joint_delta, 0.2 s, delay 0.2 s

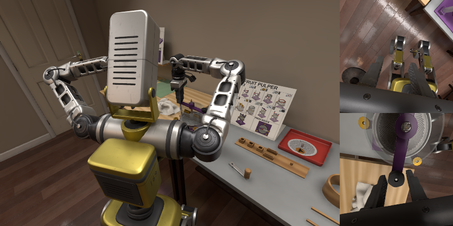R joints 116 15 -100 83 -65 90 -17, 449 -26 263, 0 0 -100, -99 13 0, 36. L joints 139 54 -94 131 -45 97 -103, 246 174 323, 0 0 -100, -4 -100 0, 48. Torso joints 363. Base. Camera -339 -269 704, 78 31 -54, 31 -95 -10

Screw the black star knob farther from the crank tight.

R455506562501451540001500 L499500500501499499500500 B500500500
